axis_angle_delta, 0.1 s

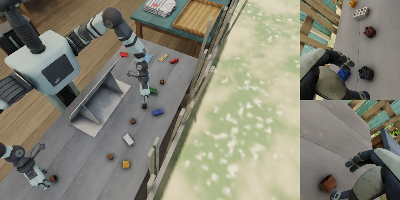R 376 -414 68, 0 0 -100, 93 -37 0, 50, tips 12 8 104, 20 71 105, 5 71 105, -8 34 56. L 501 217 74, 0 0 -100, -70 71 0, 50, tips 12 -8 104, 20 -71 105, 5 -71 105, -8 -34 55. Base. Camera 830 -220 945, -28 43 -86, 83 55 1

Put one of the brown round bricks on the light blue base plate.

right position: 0.1 0.0 0.0; gripper: 5.0; thumb: 0.0 -0.1 0.0; index: 0.0 0.0 0.0; middle: 0.0 0.0 0.0; ring: 0.0 0.0 0.0
left position: 1.2 -6.1 0.2; rotation: 0.00 0.01 -1.00 6.9; gripper: 5.0; thumb: 0.0 0.0 0.0; index: 0.0 0.0 0.0; middle: 0.0 0.0 0.0; ring: 0.0 0.0 0.0
base: 0.0 0.0 0.0
